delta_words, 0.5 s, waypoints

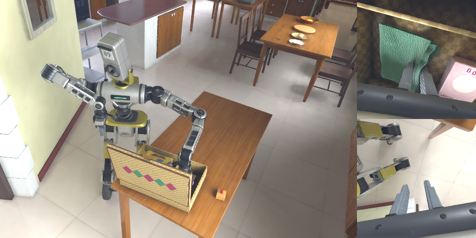R -369 1087 1272, 0 100 0, -1 0 -100, 32. L 119 1252 1026, -3 97 -25, 38 24 89, 16. Base. Camera 1287, 5 60 80, 100 -8 0

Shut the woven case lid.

R right 0 L right 2 away 3 open 17 B500500500
